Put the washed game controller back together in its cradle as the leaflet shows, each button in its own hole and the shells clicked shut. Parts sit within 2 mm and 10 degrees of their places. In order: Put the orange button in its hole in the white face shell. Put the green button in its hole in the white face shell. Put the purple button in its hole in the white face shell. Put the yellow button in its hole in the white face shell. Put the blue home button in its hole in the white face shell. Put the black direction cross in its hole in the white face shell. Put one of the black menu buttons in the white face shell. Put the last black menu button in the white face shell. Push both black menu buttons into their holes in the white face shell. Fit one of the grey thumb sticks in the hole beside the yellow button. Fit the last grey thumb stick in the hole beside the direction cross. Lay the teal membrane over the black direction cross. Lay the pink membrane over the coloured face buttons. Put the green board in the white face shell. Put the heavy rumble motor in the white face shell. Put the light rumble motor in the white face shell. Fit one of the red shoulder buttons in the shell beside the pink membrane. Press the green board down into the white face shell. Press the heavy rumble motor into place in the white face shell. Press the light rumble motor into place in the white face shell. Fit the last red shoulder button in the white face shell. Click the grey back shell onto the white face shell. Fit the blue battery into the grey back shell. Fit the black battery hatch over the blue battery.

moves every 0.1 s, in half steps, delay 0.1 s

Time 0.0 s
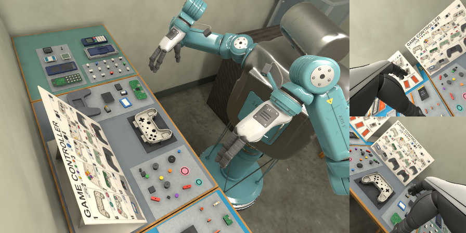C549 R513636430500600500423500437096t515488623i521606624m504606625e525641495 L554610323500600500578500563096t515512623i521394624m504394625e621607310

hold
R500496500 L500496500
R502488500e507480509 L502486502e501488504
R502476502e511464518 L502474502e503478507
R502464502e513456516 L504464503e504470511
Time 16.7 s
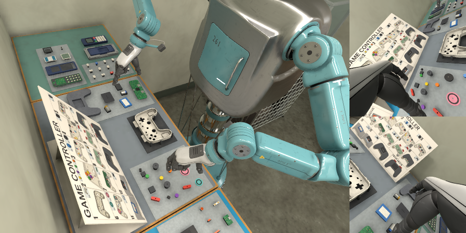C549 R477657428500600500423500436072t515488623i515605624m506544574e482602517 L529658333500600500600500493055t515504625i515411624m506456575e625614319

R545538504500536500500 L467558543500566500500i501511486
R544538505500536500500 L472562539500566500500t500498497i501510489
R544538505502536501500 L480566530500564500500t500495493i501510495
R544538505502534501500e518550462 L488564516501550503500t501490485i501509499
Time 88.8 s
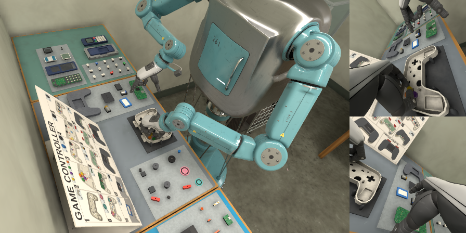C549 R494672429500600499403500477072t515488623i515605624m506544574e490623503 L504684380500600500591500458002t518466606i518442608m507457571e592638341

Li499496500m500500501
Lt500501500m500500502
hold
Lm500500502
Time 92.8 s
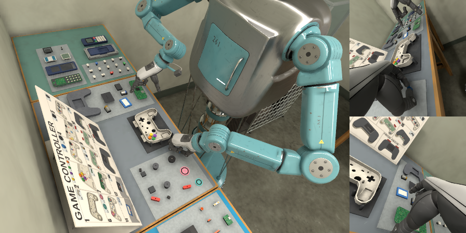C549 R494672429500600499403500477072t515488623i515605624m506544574e490623503 L532689365500600500591500458000t518464606i519442608m507457574e620629329

Lm500500499
Lm500500498
Lt500499500i500502500
L500498500m500500498
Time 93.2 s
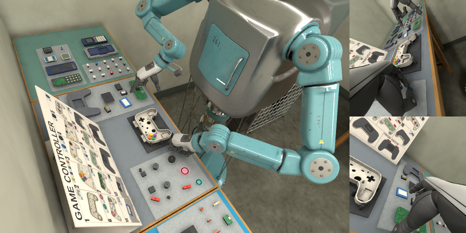C549 R494672429500600499403500477072t515488623i515605624m506544574e490623503 L532689365500600500591500458001t518466606i519443607m507457573e620629329

L500492500
L500482500t500499499
L500470500
L500464500
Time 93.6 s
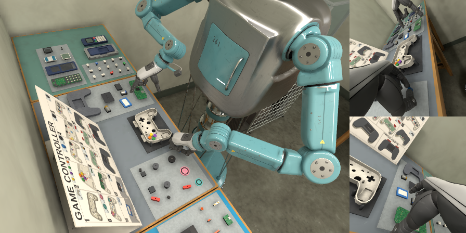C549 R494672429500600499403500477072t515488623i515605624m506544574e490623503 L532686365500600500591500458000t518465606i519444608m507457571e620629329

L500470500
L500480500
L500490500
hold
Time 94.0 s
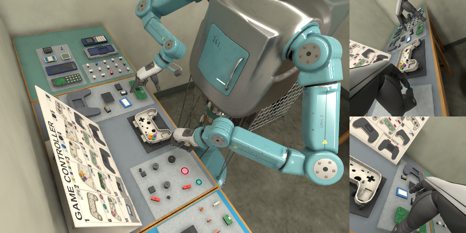C549 R494672429500600499403500477072t515488623i515605624m506544574e490623503 L532680365500600500591500458000t517466606i519444608m507457571e620627327

hold
L497498501
L491490506
L479484515t500499500
L456486534
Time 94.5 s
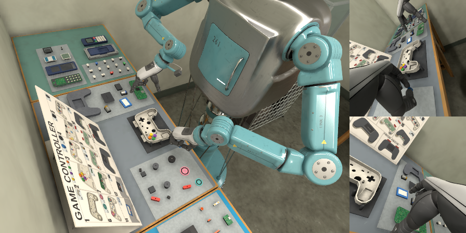C549 R494672429500600499403500477072t515488623i515605624m506544574e490623503 L531679366500600500591500458000t517466606i519444608m507457571e619627327

L435492549
L422496555i500502499
L418498558
L421500557
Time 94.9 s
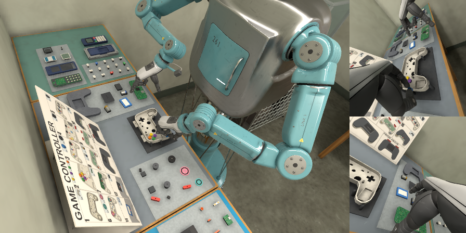C549 R494672429500600499403500477072t515488623i515605624m506544574e490623503 L517677377500600500591500458000t517466606i519444608m507457571e605634333

L428502552
L442510542
L458516531500500500500
L475520518
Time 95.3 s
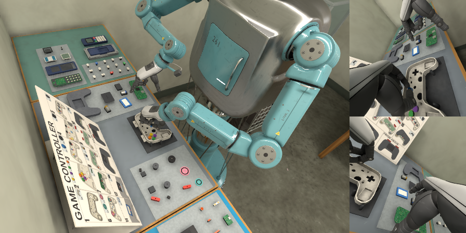C549 R494672429500600499403500477072t515488623i515605624m506544574e490623503 L502679387500600500591500458000t517466607i519445608m507457571e589638343

L490520508
L499512502
hold
hold
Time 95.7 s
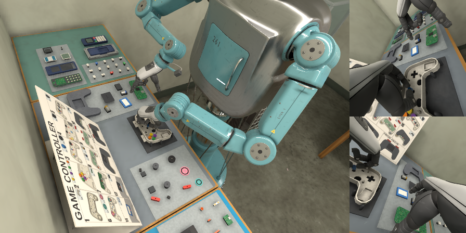C549 R494672429500600499403500477072t515488623i515605624m506544574e490623503 L500682389500600500591500458000t517466607i519445608m507457571e586639346

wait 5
L498506499
L497510498
L497510498
L499510497
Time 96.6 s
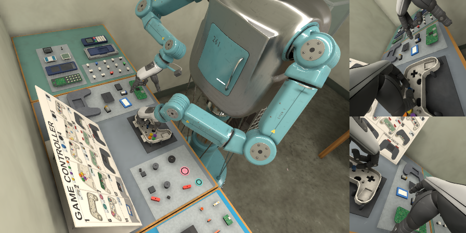C549 R494672429500600499403500477072t515488623i515605624m506544574e490623503 L500683388500600500591500458000t517466607i519445608m507457571e586639346

hold
hold
hold
hold
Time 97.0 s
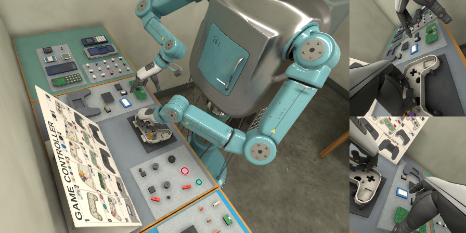C549 R494672429500600499403500477072t515488623i515605624m506544574e490623503 L500684388500600500591500458000t517466607i519445608m507457571e586639346

hold
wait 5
Li500501500
Lt500501500i500499500
hold
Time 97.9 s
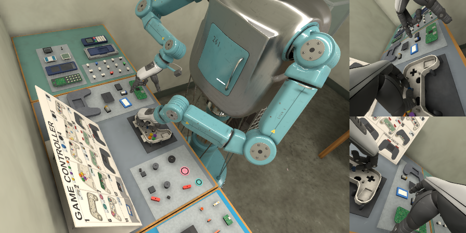C549 R494672429500600499403500477072t515488623i515605624m506544574e490623503 L500684388500600500591500458000t517466607i519445608m507457571e586639346

Lt500502500i500498500
Lt500502500i499495500m500500501
Lt500501500m500500502
hold
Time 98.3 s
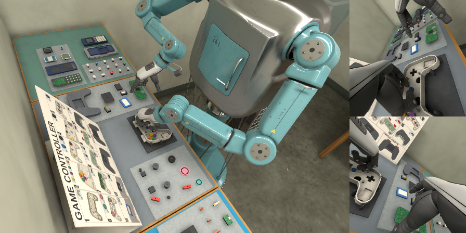C549 R494672429500600499403500477072t515488623i515605624m506544574e490623503 L500684388500600500591500458004t517468606i518441608m507457572e586639346

Lt500499500i500499500m499500502
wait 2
L502492497
L509480489500502500500
L521478469500518500500
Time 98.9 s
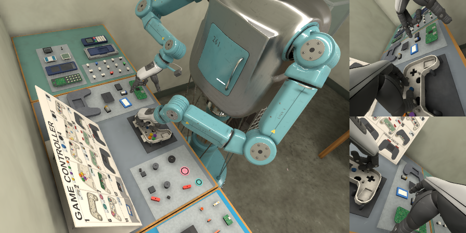C549 R494672429500600499403500477072t515488623i515605624m506544574e490623503 L500684388500600500591500458004t518467607i518439608m506457574e586639346

L536484445500542500500
L548492429500558500500
L555498421501566498500
L556500419501566498500
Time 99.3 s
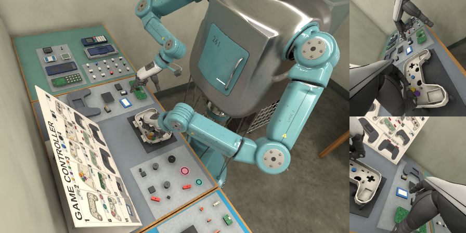C549 R494672429500600499403500477072t515488623i515605624m506544574e490623503 L507680377500600500576500436004t518467607i518439608m506457574e590632334

L551500421501564498500
L542502432500556500500
L534506444500542500500
L526512462501524498500
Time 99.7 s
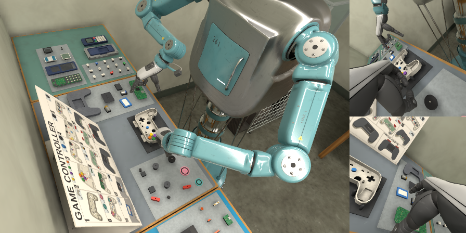C549 R494672429500600499403500477072t515488623i515605624m506544574e490623503 L518680361500600500540500408004t518467607i518439608m506457574e594624325

L513516482501510498500
L506514494
hold
hold
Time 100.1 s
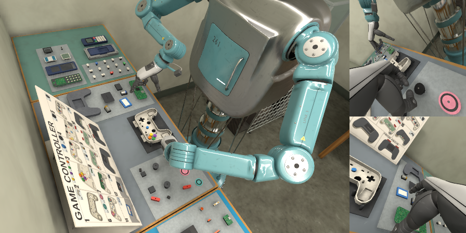C549 R494672429500600499403500477072t515488623i515605624m506544574e490623503 L521683356500600500529500404004t518467607i518439608m506457574e594623324

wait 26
Lt500501500i500499500
Lt500507501i499493500
Lt500509501i499491500
hold
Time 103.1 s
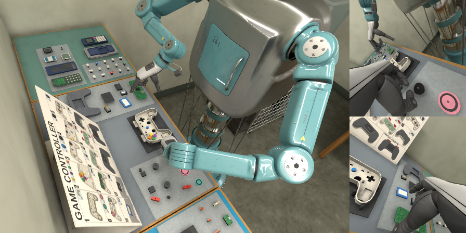C549 R494672429500600499403500477072t515488623i515605624m506544574e490623503 L521683356500600500530500404007t517469607i518437608m506457574e594623324

Lt499504500
Lt500501499
hold
L506506501500510500500
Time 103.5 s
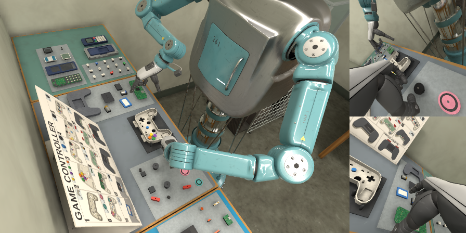C549 R494672429500600499403500477072t515488623i515605624m506544574e490623503 L521683356500600500530500404017t517476607i517430608m506457574e594623324

L516514505500522500500
L516520508500524500500
L511524505500516500500
L506520501500508500500
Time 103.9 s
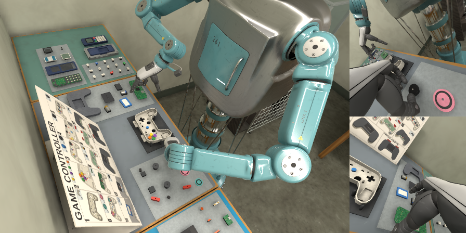C549 R494672429500600499403500477072t515488623i515605624m506544574e490623503 L524686357500600500516500401017t517476606i517430608m506457574e593624325

L504514500
L502508501
hold
hold
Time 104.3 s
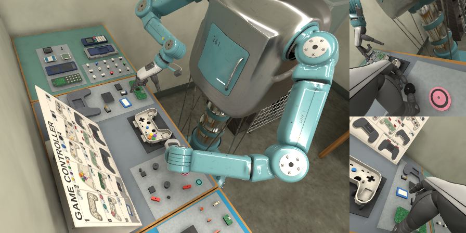C549 R494672429500600499403500477072t515488623i515605624m506544574e490623503 L525689357500600500514500401017t517476606i517430608m506457574e593625326

hold
Lt500496500i500505500
Lt500495500
Li500505500
Lt500501500i500501500
Lt500501499i501502498m500500499
